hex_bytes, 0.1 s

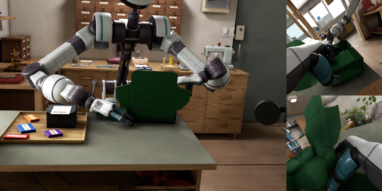R -54 483 1480, 81 51 27, 38 -13 -92, 119, tips 23 -42 136, 29 107 155, 6 138 150. L 174 406 1539, -32 95 -2, 95 32 4, 52, tips 21 -22 153, 29 -95 154, 6 -94 154. Base. Camera 1361, 1 24 97, 100 -6 0

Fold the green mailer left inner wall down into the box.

8008008008008008000008008008008047E77FF80080080080F7E88237FF81380E8EB80080080080C7FE80D800800800800800800
